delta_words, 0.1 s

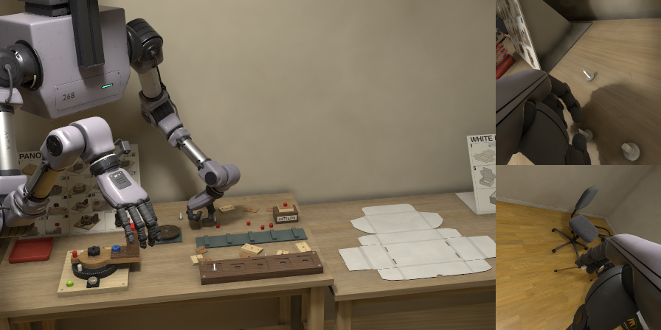R -254 637 1182, 0 100 0, 76 0 -65, 96, tips 15 -12 123, 26 105 124, 5 106 125, -16 106 122, -40 102 103. L -189 1023 1938, 0 100 -1, 98 0 -21, 4, tips 15 -32 109, 22 -60 110, 5 -43 74, -11 -40 66, -27 -38 59. Base. Camera 1879, -1 38 92, 100 2 0

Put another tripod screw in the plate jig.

R right 0 L right 1 down 7 near 1 tipaway 0 close 4t501494500i499506500m500500500r500500500l500500500 B500500500
